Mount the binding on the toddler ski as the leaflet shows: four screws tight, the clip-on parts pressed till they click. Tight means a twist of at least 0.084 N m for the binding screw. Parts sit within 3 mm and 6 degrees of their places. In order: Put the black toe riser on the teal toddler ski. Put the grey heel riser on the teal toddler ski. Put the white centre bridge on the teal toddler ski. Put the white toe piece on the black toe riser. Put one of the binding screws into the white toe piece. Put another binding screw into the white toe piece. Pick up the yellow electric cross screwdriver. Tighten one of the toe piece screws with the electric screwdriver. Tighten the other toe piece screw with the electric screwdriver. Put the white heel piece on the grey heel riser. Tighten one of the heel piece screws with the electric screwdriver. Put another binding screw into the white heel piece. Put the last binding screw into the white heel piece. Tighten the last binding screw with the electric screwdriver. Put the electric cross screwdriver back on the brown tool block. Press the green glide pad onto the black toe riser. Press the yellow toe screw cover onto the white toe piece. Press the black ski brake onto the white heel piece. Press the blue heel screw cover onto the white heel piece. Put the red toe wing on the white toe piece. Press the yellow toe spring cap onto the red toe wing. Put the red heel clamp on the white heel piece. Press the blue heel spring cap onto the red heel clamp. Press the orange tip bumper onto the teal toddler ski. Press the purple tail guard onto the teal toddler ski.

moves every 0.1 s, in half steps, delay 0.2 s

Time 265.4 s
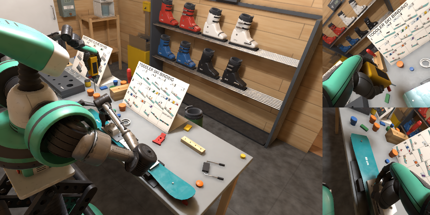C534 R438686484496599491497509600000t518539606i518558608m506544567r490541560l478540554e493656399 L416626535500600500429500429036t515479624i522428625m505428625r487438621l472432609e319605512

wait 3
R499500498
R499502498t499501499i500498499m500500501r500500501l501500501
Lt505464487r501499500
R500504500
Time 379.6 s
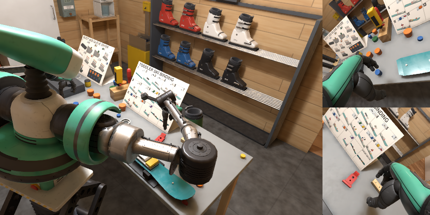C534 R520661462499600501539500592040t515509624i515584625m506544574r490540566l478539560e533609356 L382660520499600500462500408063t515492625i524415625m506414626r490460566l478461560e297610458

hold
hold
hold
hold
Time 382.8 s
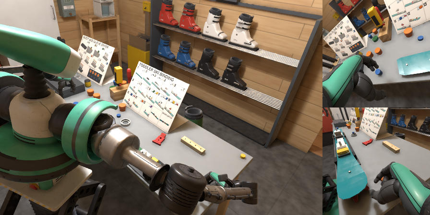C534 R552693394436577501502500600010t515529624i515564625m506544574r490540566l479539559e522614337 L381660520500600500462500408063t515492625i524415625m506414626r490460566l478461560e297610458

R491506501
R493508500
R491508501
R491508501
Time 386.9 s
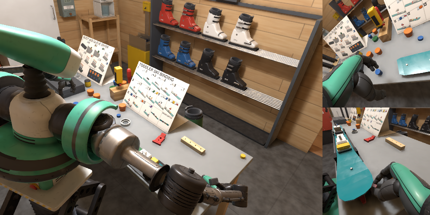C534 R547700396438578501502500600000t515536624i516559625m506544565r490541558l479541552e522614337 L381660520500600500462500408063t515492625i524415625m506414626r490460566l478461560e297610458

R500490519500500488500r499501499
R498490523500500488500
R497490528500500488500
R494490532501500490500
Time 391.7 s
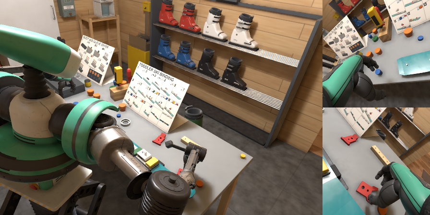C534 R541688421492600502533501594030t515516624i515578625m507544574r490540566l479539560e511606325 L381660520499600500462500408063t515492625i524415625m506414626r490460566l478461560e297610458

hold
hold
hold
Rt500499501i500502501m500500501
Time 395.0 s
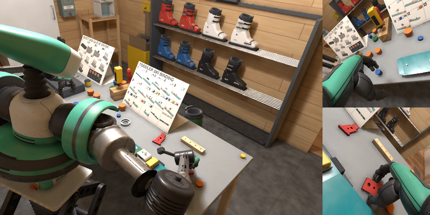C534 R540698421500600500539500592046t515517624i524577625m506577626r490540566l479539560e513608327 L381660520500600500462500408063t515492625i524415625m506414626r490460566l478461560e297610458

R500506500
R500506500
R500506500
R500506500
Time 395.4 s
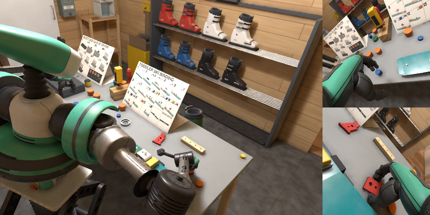C534 R540700421500600500539500592046t515517624i524577625m506577626r490540566l479539560e514609328 L381660520500600500462500408063t515492625i524415625m506414626r490460566l478461560e297610458

R500504500
R500500500
hold
R502500499t500500501
Rt500500501
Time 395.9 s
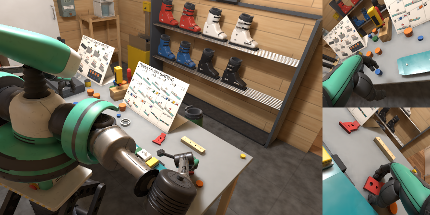C534 R539701421500600500539500592046t515517624i524577625m506577626r490540566l479539560e515609328 L381660520500600500462500408063t515492625i524415625m506414626r490460566l478461560e297610458

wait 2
R501500497
Rt500504500i500498501m500496500
R499498498t500509500i500492501m500491500
Rt500512499i500488500m500488499
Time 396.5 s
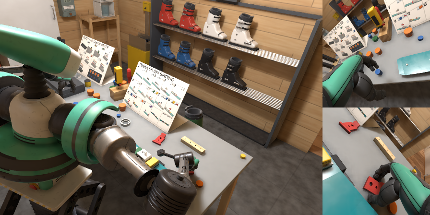C534 R540701421500600500539500592045t515517625i524577625m506577626r490540566l479539560e514609328 L381660520500600500462500408063t515492625i524415625m506414626r490460566l478461560e297610458

Rt500503499i500498499m500498499
R500500500t500510498i499497499m500496498r500500498l500500498
Rt501519495i499494498m500493497r500500497l501500497
Rt502521494i499491498m500490497r500500497
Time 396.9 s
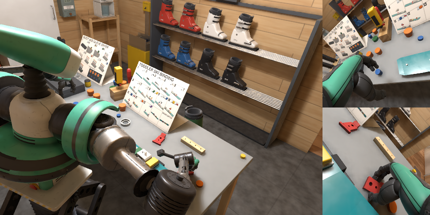C534 R540700421500600500539500592035t515521625i524571626m506571626r490540566l479539560e514609328 L381660520500600500462500408063t515492625i524415625m506414626r490460566l478461560e297610458

Rr500500497l501501497
Ri499490498m500489497r500500497
Rr500500497l500500498
Rr500500497l500500498
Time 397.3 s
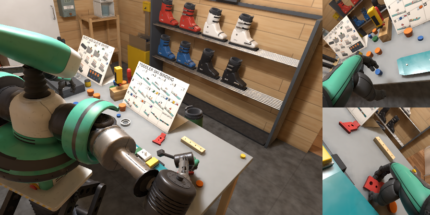C534 R540701421500600500539500592033t515524624i524572625m506571625r490540563l479539557e514609328 L381660520500600500462500408063t515492625i524415625m506414626r490460566l478461560e297610458

R500496500
R500484500t501520495r500501497l500501498
R500466500
R499438498
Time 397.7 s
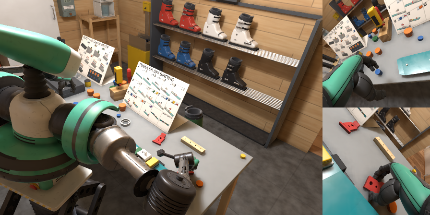C534 R540700421500600500539500592033t515524624i524572625m507571625r490540559l479540554e514609328 L381660520500600500462500408063t515492625i524415625m506414626r490460566l478461560e297610458

R499416498m499489496r499501499l500501498e472474478
R497404502500492500500e471474476
R496406505500482500500e477480482
R494436509500472500500r500501499e491490494
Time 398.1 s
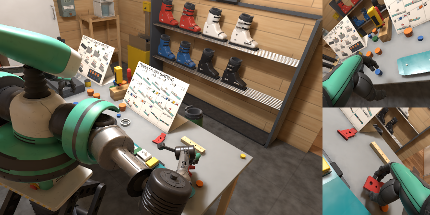C534 R540689421500600500539500592033t515524624i524571625m507571625r490541557l479541552e510605324 L381660520499600500462500408063t515492625i524415625m506414626r490460566l478461560e297610458

R492472510500464500500e505502504
R493492511500462500500e513508509
R493498511500462500500e516514514
R493500511500462500500e519518514
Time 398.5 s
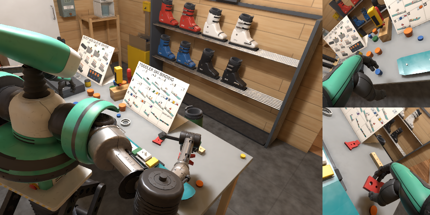C534 R538675422500600500522500598033t515523624i524571625m506571625r490542556l478542551e508602323 L381660520500600500462500408063t515492625i524415625m506414626r490460566l478461560e297609458

R492498510500462500500
R490496511500462500500
R490500511500462500500
R493498511499462498500
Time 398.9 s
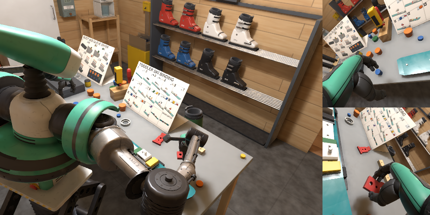C534 R537675425500600500494499600033t515523624i524571625m506571625r490542556l478542551e511605325 L381660521500600500462500408063t515492625i524415625m506414626r490460566l478461560e297609458

R493498511499462498500
R490498511500462500500
R490498511500462500500
R492498510500462500500
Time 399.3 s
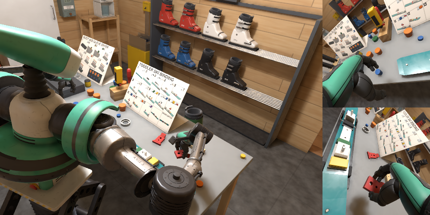C534 R535674427500600500466500594033t515523624i524571625m506571625r490542556l478542551e516608329 L381660520500600500462500408063t515492625i524415625m506414626r490460566l478461560e297610458

R492498510498462501500
R490498511498462501500
R489498512500462500500
R485498510500462500500
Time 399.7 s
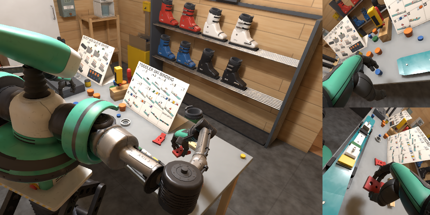C534 R533674429499600500442500581033t515523624i524571625m506571625r490542556l478542551e521609335 L381660520500600500462500408063t515492625i524415625m506414626r490460566l478461560e297610458

R484498508499462498500
R481498507499462498500
R477498505500462500500
R473498505500462500500
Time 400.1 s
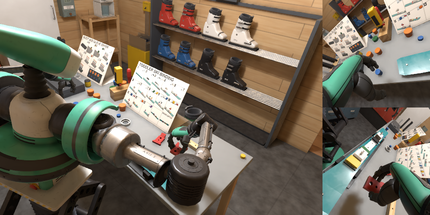C534 R530674431500600500421500562033t515523624i524571625m506571625r490542556l478542551e526610342 L381660520500600500462500408063t515492625i524415625m506414626r490460566l478461560e297610458

R470498505500462500500
R467498504500460500500
R463498502500460500500
R463498502500462500500
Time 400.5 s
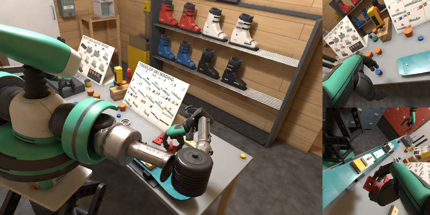C534 R525673433500600500407500538033t515523624i524571625m506571625r490542556l478542551e529610348 L381660520499600500462500408063t515492625i524415625m506414626r490460566l478461560e297610458

R463498502499462498500
R462498500499462498500
R462498500500462500500
R463498502498462501500
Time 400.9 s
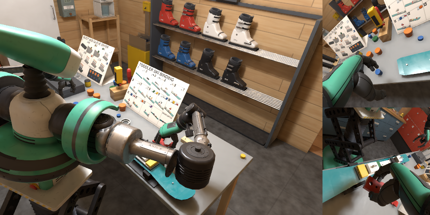C534 R517673433500600500401500510033t515523624i524571625m506571625r490542556l478542551e532610354 L381660520499600500462500408063t515492625i524415625m506414626r490460566l478461560e297610458

R463498502498462501500
R463498502500462500500
R463498502500462500500
R463498502500462500500
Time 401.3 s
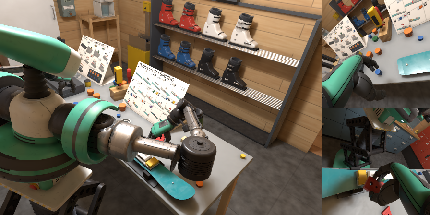C534 R509673433500600499402500482033t515523624i524571625m506571625r490542556l478542551e534611361 L381660520499600500462500408063t515492625i524415625m506414626r490460566l478461560e297610458

R462498500500462500500
R462498500500462500500e507498541
R463498502500462500500e506494543
R466498503500464500500
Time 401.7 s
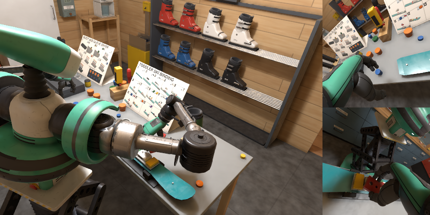C534 R502672434500600500410500456033t515523624i524571625m506571625r490542556l478542551e536612368 L381660520499600500462500408063t515492625i524415625m506414626r490460566l478461560e297610458

R468500501500468500500
R477510501500476500500
R486518500500486500500
R494516499
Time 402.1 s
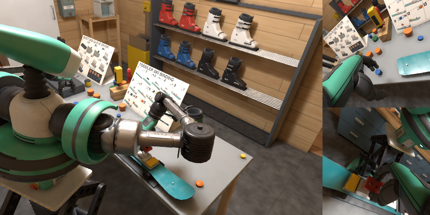C534 R495672434500600500425500434033t515523624i524571625m506571625r490542556l478542551e537611377 L381660520499600500462500408063t515492625i524415625m506414626r490460566l478461560e297610458

hold
R500500500
hold
hold
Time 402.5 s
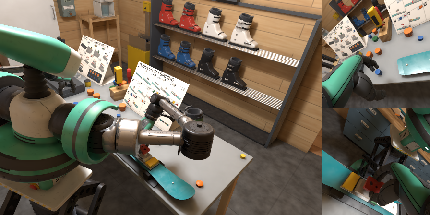C534 R493675434500600500429500429033t515523624i524571625m506571625r490542556l478542551e537612379 L381660520500600500462500408063t515492625i524415625m506414626r490460566l478461560e297610458

hold
R503500501500498500500
R507500503
R507502503500498500500
R504506502
R500510500
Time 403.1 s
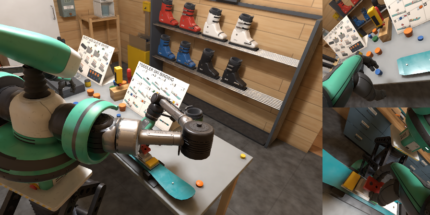C534 R494675435500600500430500429033t515523624i524571625m506571625r490542556l478542551e537612379 L381660520500600500462500408063t515492625i524415625m506414626r490460566l478461560e297610458

R500510500
R500510500
R500510500
R500512500
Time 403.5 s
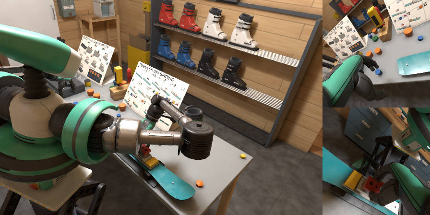C534 R494677435500600500430500428033t515523624i524571625m506571625r490542556l478542551e537612380 L381660520500600500462500408063t515492625i524415625m506414626r490460566l478461560e297610458

R500512500
R500510500
R500508500
R500506500
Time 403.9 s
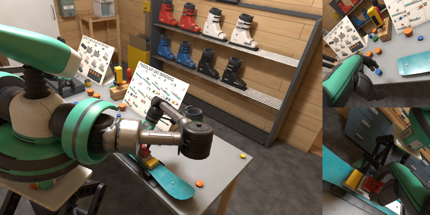C534 R494679435500600499430499428033t515523624i524571625m506571625r490542556l478542551e537613380 L381660520500600500462500408063t515492625i524415625m506414626r490460566l478461560e297610458

R500506500
R500506500
R500504500
R500502500
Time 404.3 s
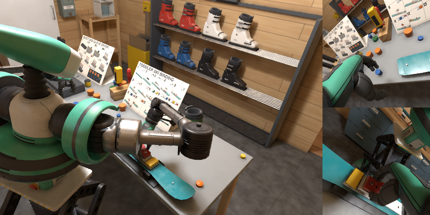C534 R494681435500600500430500428033t515523624i524571625m506571625r490542556l478542551e537613381 L381660520500600500462500408063t515492625i524415625m506414626r490460566l478461560e297610458

R500502500
hold
hold
Rt501510498i500495499m500495498
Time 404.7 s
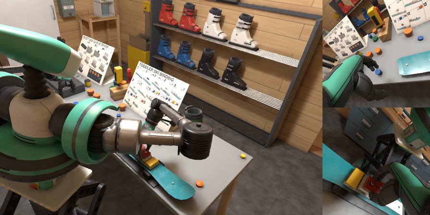C534 R494682435500600500430500428033t515523624i524571625m506571625r490542556l478542551e537613381 L381660520500600500462500408063t515492625i524415625m506414626r490460566l478461560e297610458

Rt500501500i500500501m500499500
Rt500499500i500501500m500501500
Rt500499500i500502500m500502500
Rt500498500i500502500m500502500
Rt500498500i500503500m500503500
